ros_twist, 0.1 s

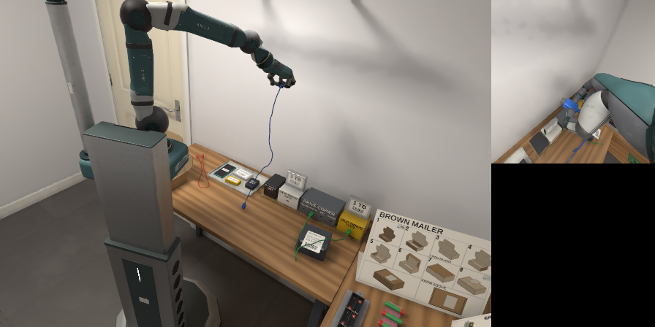R 353 -404 625, 48 0 -88, -1 -100 -1, 5, tips 18 33 106, 18 61 107, 6 45 63. Base. Camera -804 -560 1005, 82 20 -54, 27 -96 6

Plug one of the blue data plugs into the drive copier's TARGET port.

twist: {linear: {x: -0.045, y: 0.001, z: -0.065}, angular: {x: 0.00, y: 0.02, z: -0.11}}
gripper: {position: 0.000}
thumb: {thumb_x: 0.000, thumb_y: 0.000, thumb_z: 0.000}
index: {index_x: 0.000, index_y: 0.000, index_z: 0.000}
middle: {middle_x: 0.000, middle_y: 0.000, middle_z: 0.000}
cmd_vel: {linear: {x: 0.000, y: 0.000}, angular: {z: 0.00}}
